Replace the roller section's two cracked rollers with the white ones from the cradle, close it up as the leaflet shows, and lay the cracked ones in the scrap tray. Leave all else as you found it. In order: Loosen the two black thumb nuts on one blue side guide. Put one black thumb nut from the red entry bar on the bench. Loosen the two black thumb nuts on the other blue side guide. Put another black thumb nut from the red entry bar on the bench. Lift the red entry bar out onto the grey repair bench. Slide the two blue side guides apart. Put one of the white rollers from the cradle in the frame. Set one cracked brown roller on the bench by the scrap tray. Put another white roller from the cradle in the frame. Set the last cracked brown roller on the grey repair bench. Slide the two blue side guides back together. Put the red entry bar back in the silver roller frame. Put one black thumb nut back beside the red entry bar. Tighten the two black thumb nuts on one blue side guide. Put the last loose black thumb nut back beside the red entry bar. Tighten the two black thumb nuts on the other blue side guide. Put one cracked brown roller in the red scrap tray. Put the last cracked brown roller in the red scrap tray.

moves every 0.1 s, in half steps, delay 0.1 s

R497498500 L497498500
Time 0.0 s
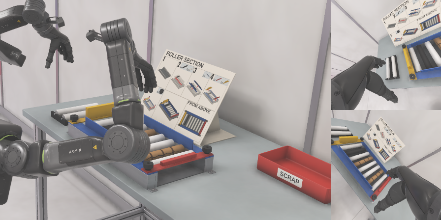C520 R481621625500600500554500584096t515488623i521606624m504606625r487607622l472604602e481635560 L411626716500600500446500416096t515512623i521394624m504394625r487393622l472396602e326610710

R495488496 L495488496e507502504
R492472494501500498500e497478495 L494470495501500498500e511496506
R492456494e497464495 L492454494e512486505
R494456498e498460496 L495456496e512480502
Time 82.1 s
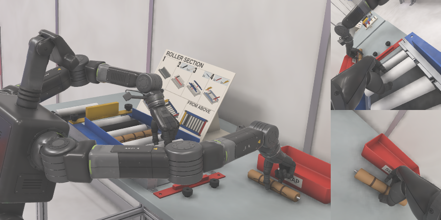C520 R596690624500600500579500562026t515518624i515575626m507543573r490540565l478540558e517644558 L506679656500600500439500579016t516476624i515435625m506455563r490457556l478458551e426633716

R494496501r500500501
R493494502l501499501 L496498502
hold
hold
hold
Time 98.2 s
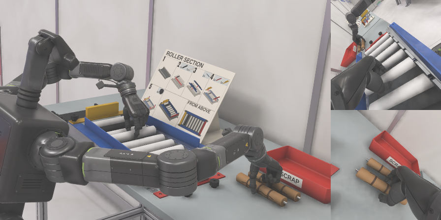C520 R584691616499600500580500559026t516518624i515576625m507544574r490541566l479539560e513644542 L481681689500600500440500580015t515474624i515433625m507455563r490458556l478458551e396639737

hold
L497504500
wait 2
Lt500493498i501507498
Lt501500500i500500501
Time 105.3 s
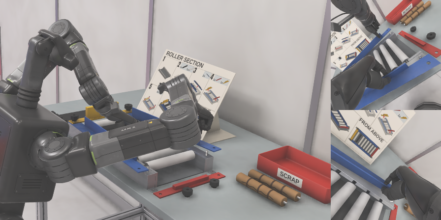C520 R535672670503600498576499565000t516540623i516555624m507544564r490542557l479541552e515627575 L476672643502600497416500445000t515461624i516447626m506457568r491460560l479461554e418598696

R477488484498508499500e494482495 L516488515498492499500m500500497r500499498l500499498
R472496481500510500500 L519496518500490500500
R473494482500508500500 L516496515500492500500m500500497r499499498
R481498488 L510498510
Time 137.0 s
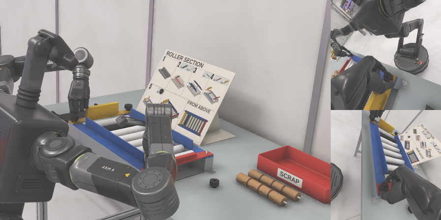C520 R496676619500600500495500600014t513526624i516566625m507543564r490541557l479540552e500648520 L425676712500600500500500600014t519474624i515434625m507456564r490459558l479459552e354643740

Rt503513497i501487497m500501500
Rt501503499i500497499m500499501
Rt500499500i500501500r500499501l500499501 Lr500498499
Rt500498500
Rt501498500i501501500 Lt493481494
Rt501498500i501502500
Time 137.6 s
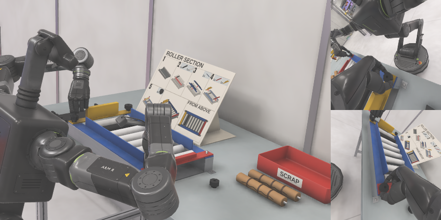C520 R495676619500600500495500600017t513524624i515568625m507543564r491541558l478540552e500648520 L425676712500600500500500600014t519474624i515434625m507455562r490457556l478458551e354643740

Rt501494500i500507500m500500503r500500502l501500502
Rt501495500m500500506r500500504l500500503
Rt501496500i499504500m500500506r500499504l500499503
Rm499500506r500498503l500500502 Lt493481494i504522492
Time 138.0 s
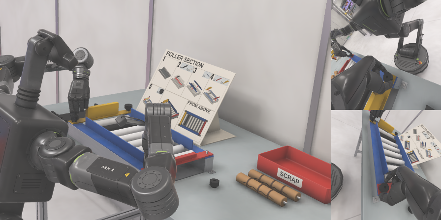C520 R495676619500600500495500600024t514520624i515574626m507543567r491540560l479540554e500648520 L425676712500600500499500600014t518474624i515434625m507455562r490457556l478458551e354643740

Rm499500505r500500502l500500502
Rr500500502
R498498499500488500500l500500502
R498498499500450500500r500500502e512492514 Lt492481494
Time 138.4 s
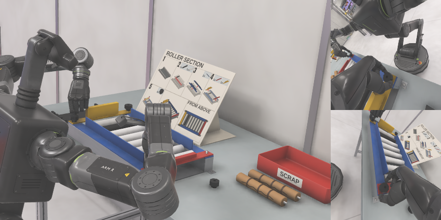C520 R495676619500600500495500600026t514518624i515575626m506543573r491540563l478540557e500648520 L425676712500600500499500600014t518474624i515434625m507455562r490457556l478458551e354643740

R500498500499412502500r499501502l501499502
R500498500500386500500
R500500500500378500500
R498498499502376501500r500500501e550490589
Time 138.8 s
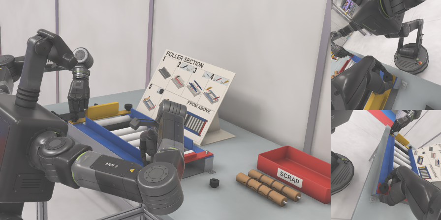C520 R495676619500600499449501586026t514518624i515575626m506543574r490540565l479539559e504646526 L425676712500600500499500600014t517474624i515434625m507455562r490457556l478458551e354643740

R498498499502384501500
R498496499500422500500 L498496499
R498498499500464500500
Lt491481494
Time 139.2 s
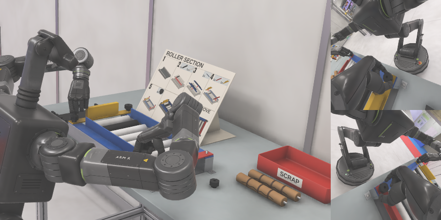C520 R495676619499600500405499530026t514518624i515575626m506543574r490540566l479539559e513645541 L425676712500600500499500600014t517474624i515434625m507455562r490457556l478458551e354643740

R500498497t500503500i500497500
Rt500505500i500495500
Ri500494500
Rt501504500i500494500
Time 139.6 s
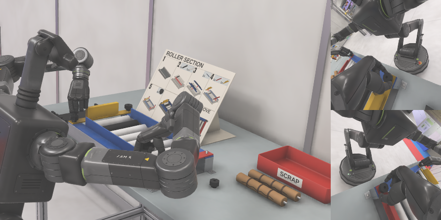C520 R495675619499600500404499527023t515520624i515573626m506543574r490540566l479539559e513645542 L425676712500600500499500600014t515474624i515434625m507455562r490457556l478458551e354643740

Rt501504500i500494500
Rt500504500i500494500
Rt500504500i500494500
Ri500495499
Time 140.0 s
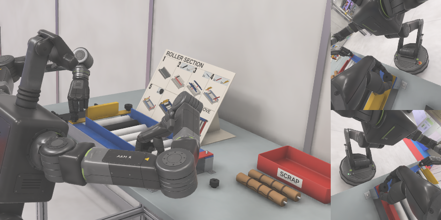C520 R495675619499600500404499527016t515524625i515567626m506543574r490540566l479539559e513645542 L425676712500600500499500600014t515474624i515434625m507455562r490457556l478458551e354643740

Rt501510497i502488496m500501498r500501498l500501499
Rt502518495i503482494m500500497r500500497l501500497
R498500499500506500500t502520494i503480493
R500498497500544500500t502520494i503480493m500500497r500500497l501500497
R500498497498588499500t501520494m500500497r500500497
R500498497500618497500m500500497l500500498e452502405
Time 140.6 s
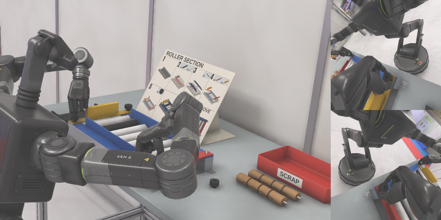C520 R495676619499600499410500543013t514526624i516565625m506543570r490540562l479539556e510646536 L425676712500600499499501600014t515474624i515434625m507455562r490457556l478458551e354643740

R500498497501624498500t505520494m500500497r500500497l500500498
R501498498501620498500
R501498498503614500500t510519495m500500497r500501497l500501498
R501496498503580500500
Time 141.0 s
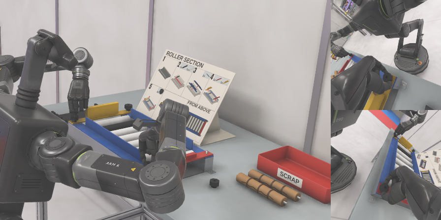C520 R495676619500600499459501591012t509527623i517565625m506543567r490540560l479539554e503646524 L425676712500600500499500600014t515474624i515434625m507455562r490457556l478458551e354643740

R501496498503540500500t513519495m500500497r500501498l500501498
Rt515520495m500501498r500501498
hold
Rt517520495m500501499r499501499l500501499
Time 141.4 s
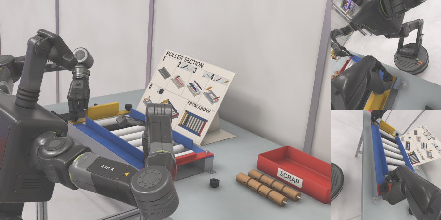C520 R495676619499600500493500600012t507527623i517564625m506544564r490541557l478540552e500647520 L425676712500600499499501600014t515474624i515434625m507455562r490457556l478458551e354643740

Rt510512498i500489497r500501500 Lt495488497i503514496
Rt502502500i500498500r500500501l500500501 Lt499498500i500502500
Rt499499500i500501500m500499501l500499501 Lt500501500i500499500
R501498498498502499500t499499500i500501500r500499500 Lt500501500i500499500
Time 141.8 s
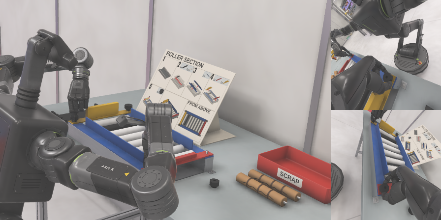C520 R495676619499600500493500600014t508526624i517565625m506545563r490542557l478541551e500647520 L425676712500600500499500600015t515475624i515434626m507455562r490457556l478458551e354643740

Rt500498500i500501500 Lt499502500i500498500
Rt500497500i500502500 Lt499502500i500498500
R500498497t503493500i500508500m500500503r500500502l501500502 Lt499507500i500492500m500501503r500502502l500501502
Rt505494500i498509499m500500506r500499504l501500503 Li500493500m500501506r500501504l500501503
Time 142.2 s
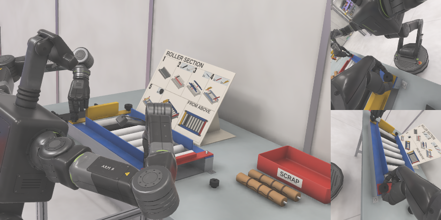C520 R495675619500600500494500600017t507524624i517567626m506544564r490541557l478540552e500647520 L425676712500600500500500600019t516477625i515431626m507455562r490457556l478458551e355643741

Rt506496501m500500506l501499503 Lt499504500r500502507l501503504
Rt505499501i498502500m500500506r500500506l501498503 Lm499500506l501501505
Rm500500505r500500504l501498503 Lt500499500m499500506r500500504l500500503
Rt502500500 Lm500500505r500500502l500500503
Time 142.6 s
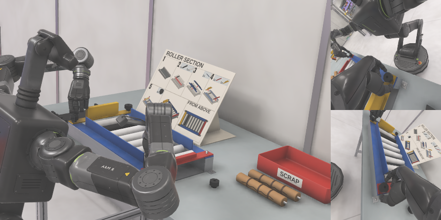C520 R496675619500600500494500600027t513518624i515576625m506543570r490540561l479539555e500647520 L425676712500600500500500600027t515483625i515424626m507456568r490459562l479461555e355643740

Rr500500502l500500502 Lm500500502r500500502l500501502
Lm500500502l501501503
R501490498 L498488499r500500502
R507472501500498500500l500501501 L500468500r500501501
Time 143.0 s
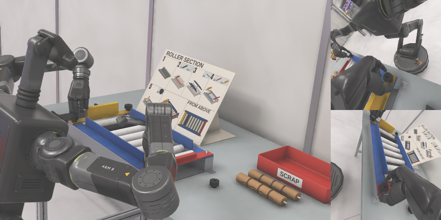C520 R496675619500600500494500600026t515518624i515575626m506543574r491540565l479538558e500647520 L425676712500600500500500600026t515482624i515424626m506457573r490459565l479461559e355643740

R527458501500492500500 L511450509500494500500r500501501
R565464505500480500500 L536450528500484500500
R598480508500468500500l500500501e524490534 L564462547500474500500
R619494509500462500500e528490542 L585480563502466501500
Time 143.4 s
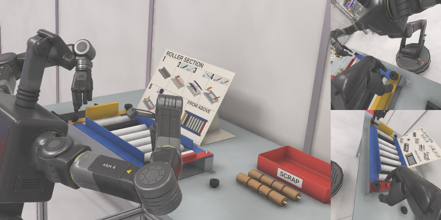C520 R504669619500600500486500599026t515518624i515575626m506543574r490540566l479539559e502646522 L429667715500600499493501600026t515482624i515424626m506457574r490460566l479461560e357641741

R624498510500462500500 L591492568503464500500
R625498508500460500500 L592498571501462498500e566486500
R622498509500460497500 L593498572501460498500e566482496
R624498510500460497500 L595498573501460498500
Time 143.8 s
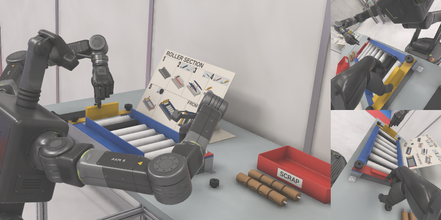C520 R528669621499600499460500592026t515518624i515575626m506543574r490540566l479539560e508644532 L447666729500600499470501595026t515482624i515424626m506457574r490460566l479461560e369638741

R609512509500466497500 L595498571503460500500
R578542504501476498500 L595498571503462500500
R543566500500486497500 L585506566502464497500e581494484
R517566498 L565522550502472497500
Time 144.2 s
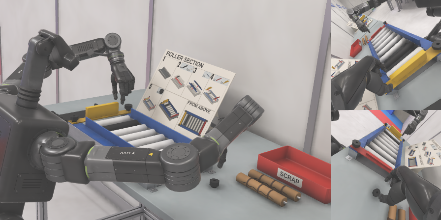C520 R547674623499600500442500582026t515518624i515575626m506543574r490540566l479539560e515644548 L466666743499600499446500584026t515482624i515424626m506457574r490460566l479461560e385636739

R504546498 L538536532504482498500
L516542515503492500500
R497504500 L504536505
hold
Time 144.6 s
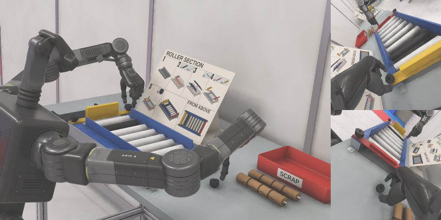C520 R549683622500600499441501581026t515518624i515575626m506543574r490540566l479539560e516648549 L474673748500600500437500578026t515482624i515424626m506457574r490460566l479461560e393637738

hold
hold
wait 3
L496498499
hold
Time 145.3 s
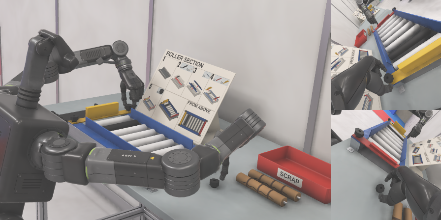C520 R548683622500600499441501581026t515518624i515575626m506543574r490540566l479539560e516648549 L474674748500600501437500578026t515482624i515424626m506457574r490460566l479461560e392639738

R496496499
hold
hold
R498514503502500501500e500500503
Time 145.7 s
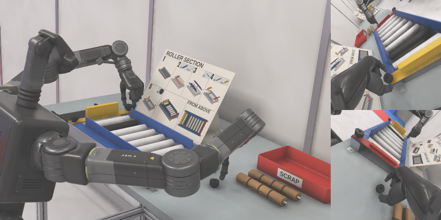C520 R548683622500600499441501581026t515518624i515575626m506543574r490540566l479539560e516648549 L474674748500600501437500578026t515482624i515424626m506457574r490460566l479461560e392639738

R498532506502502501500t501503500i500497500
R498540503t500504499i500495499l500500499
R499534502t500502500i500498500l501500500
R497518500t500504499i500496499
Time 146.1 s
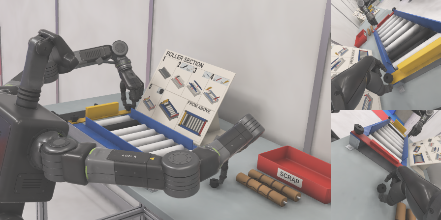C520 R548688623500600500442500581023t515520624i515573625m506543574r490540566l479539560e515649548 L474674748500600501437500578026t515482624i515424626m506457574r490460566l479461560e392639738

Rt501508499i501492499m500500498r500500498l500501498
Rt500501500i500498500m500500501r499500500l499500500
Rt500499501m500500501
R498498499t500499500i499500500l500500501
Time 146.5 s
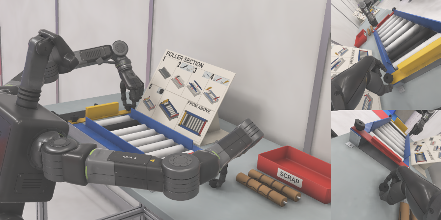C520 R548690623500600500442500581016t515525624i516568625m506543573r490540564l479539558e515650548 L474674748500600501437500578026t515482624i515424626m506457574r490460566l479461560e392639738

Rt500507499i500493499m500500498r500500499l501500499
Rt501513497i501487497m500500497r500500497l501501497
Rt500503501i500501501m500500501r500500501l501500500
Rt500502500i500498500m500500501r500500501
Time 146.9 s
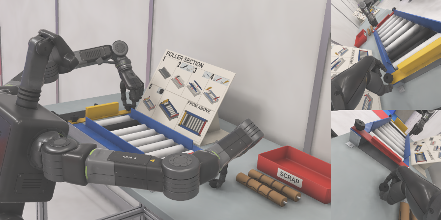C520 R548690623500600500442500581014t515526624i515567625m506543572r490540564l479540558e515650548 L474674748500600501437500578026t515482624i515424626m506457574r490460566l479461560e392639738

Rt500507498i501492498m500501499r500501500l500500499
Rt501512497i502486496m500500497r500500497
R497494500m500500497r500500497l501500497
R497472500t501513497i502487497m500500497r500500497l501501498
R497444500m500500497r500500497l501501498
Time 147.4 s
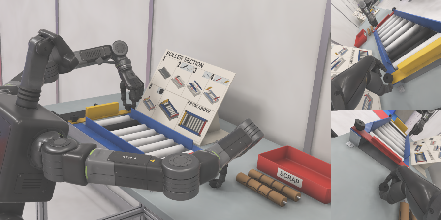C520 R548690623500600500442500581013t515527624i516566625m506543571r490540563l479540557e515650548 L474674748500600501437500578026t515482624i515424626m506457574r490460566l479461560e392639738

R498416499m500500497l500500498
R496406505m500500497r500501497l500500498e501462521
R494416531
R488436564m500500497r500501497l500501498
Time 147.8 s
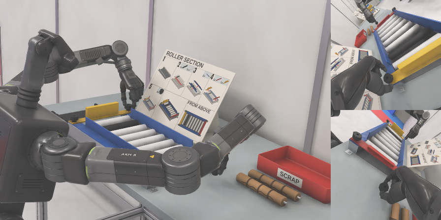C520 R548677623500600500442500581013t515527624i516566625m506543567r490540560l479540554e516645550 L474674748500600501437500578026t515482624i515424626m506457574r490460566l479461560e392639738

R484464596
R481484612
R481498617t502513497m500501498r500501499l500501499e504486596
R482502605501502498500
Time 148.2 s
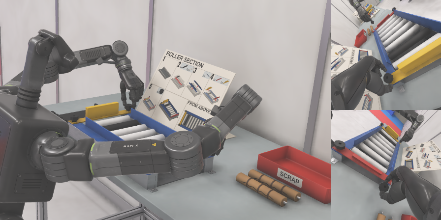C520 R546669640500600500442500581013t515527624i516566625m506543564r490541557l478541552e518641564 L474674748500600501437500578026t515482624i515424626m506457574r490460566l479461560e392639738

R486510570
R493520535m500501500r500501499l500500499
R497518510
R497508500
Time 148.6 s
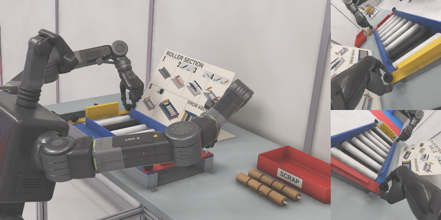C520 R544672655500600500443500582014t516527624i516566625m506545563r490542556l478542551e518640576 L473674749500600501437500578026t515482624i515424626m506457574r490460566l479461560e392639738

hold
hold
hold
R501502498
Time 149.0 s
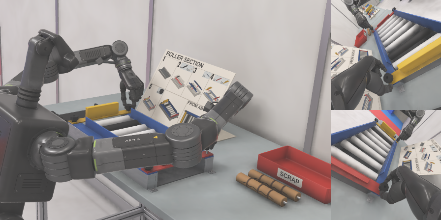C520 R544672655500600500443500582014t516527624i516566625m506545563r490543556l478542551e518640576 L473674748500600501437500578026t515482624i515424626m506457574r490460566l479461560e392639738

R502506497500500503500
R501510498
R498510499
R498506499
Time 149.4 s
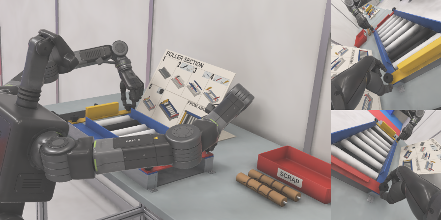C520 R544674655499600500443499582014t516527624i516566625m506545563r490543556l478542551e518641576 L473674749500600501437500578026t515482624i515424626m506457574r490460566l479461560e392639738

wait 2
Rt500507498i500493498
Rt500499500i500499500
Ri500501500
Rt500498500i500502500
Rt500498500i500502500
Rt500497500i500503500
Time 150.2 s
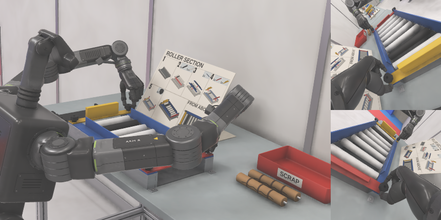C520 R544674655499600500442499582018t516525624i516569625m506545563r490543556l478542551e518642576 L473674749500600501437500578026t515482624i515424626m506457574r490460566l479461560e392639738

Rt500494500i500506500m500499504r500500503l501499503
Rm500500506r500499504
Rm500500506r500498507l501498506
Rm500500506l500499504
Rm500499505r500500504
